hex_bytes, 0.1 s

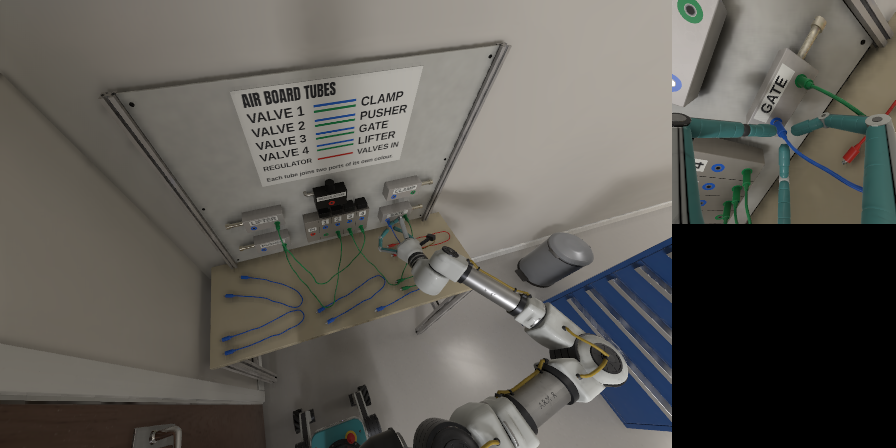R 198 756 560, -26 31 91, 9 95 -30, 22, tips 0 -17 168, 15 9 168, -15 9 167. Base. Head -16 53. Camera 869, 0 80 59, 100 0 0

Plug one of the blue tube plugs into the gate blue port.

7FD7F9803800800800E808008427FF7D07D67FF8307DA802800800800800800
